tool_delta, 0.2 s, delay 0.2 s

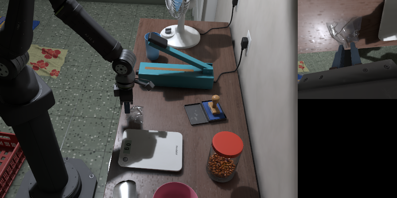R -80 897 869, 0 100 0, 7 0 -100, 18. Camera 1759, 0 70 72, 100 0 0

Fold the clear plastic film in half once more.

R497505521500500500503
